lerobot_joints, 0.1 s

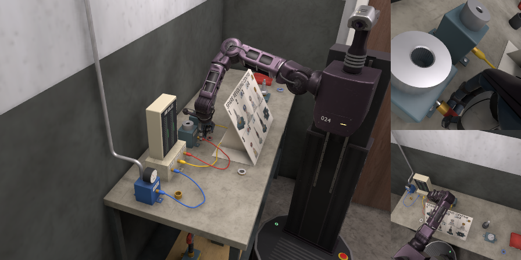R joints 8 104 -48 106 -91 70 -5, 239 -507 49, 26 3 -96, -93 -26 -26, 9, tips 13 29 105, 19 51 105, 6 50 105, -8 36 47, -18 35 42. Torso joints 700. Base. Camera 1248 175 878, -68 -49 -54, -58 81 1
{"j1.pos": 8.3, "j2.pos": 104.3, "j3.pos": -48.5, "j4.pos": 105.9, "j5.pos": -90.9, "j6.pos": 69.7, "j7.pos": -4.7, "grip.pos": 11, "thumb_x.pos": 13.3, "thumb_y.pos": 29.3, "thumb_z.pos": 104.9, "index_x.pos": 19.3, "index_y.pos": 50.9, "index_z.pos": 105.4, "middle_x.pos": 5.9, "middle_y.pos": 50.1, "middle_z.pos": 105.4, "ring_x.pos": -8.4, "ring_y.pos": 35.7, "ring_z.pos": 47.0, "little_x.pos": -18.3, "little_y.pos": 35.2, "little_z.pos": 42.4, "t1.pos": 699.8, "forward.pos": 0.0, "left.pos": 0.0, "turn_left.pos": 0.0}

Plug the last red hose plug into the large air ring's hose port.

{"j1.pos": 8.4, "j2.pos": 104.2, "j3.pos": -48.4, "j4.pos": 104.9, "j5.pos": -90.7, "j6.pos": 69.9, "j7.pos": -5.7, "grip.pos": 0, "thumb_x.pos": 14.6, "thumb_y.pos": 48.6, "thumb_z.pos": 97.8, "index_x.pos": 18.0, "index_y.pos": 41.6, "index_z.pos": 102.1, "middle_x.pos": 5.0, "middle_y.pos": 41.0, "middle_z.pos": 101.3, "ring_x.pos": -8.8, "ring_y.pos": 35.2, "ring_z.pos": 46.8, "little_x.pos": -17.7, "little_y.pos": 34.4, "little_z.pos": 43.0, "t1.pos": 699.8, "forward.pos": 0.0, "left.pos": 0.0, "turn_left.pos": 0.0}
